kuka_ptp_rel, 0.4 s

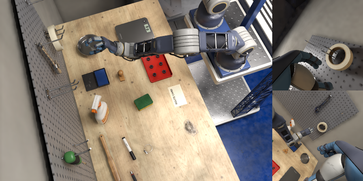R joints 4 -27 5 93 2 77 1, 450 -105 686, 0 0 -100, 100 0 0, 81, tips 13 -10 103, 18 89 104, 3 90 105, -11 90 102. L joints 6 52 32 100 -8 -90 -43, 869 -40 428, 100 4 -5, -6 27 -96, 44, tips 13 -11 104, 20 -68 105, 6 -68 106, -8 -34 55. Torso joints 732. Camera 850 623 1503, -10 -35 -93, -95 32 -2

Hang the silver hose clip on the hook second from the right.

L: PTP_REL {A1 8.02, A2 -6.37, A3 0.55, A4 11.44, A5 -1.01, A6 5.83, A7 4.82}
L: GRIP(44.6)
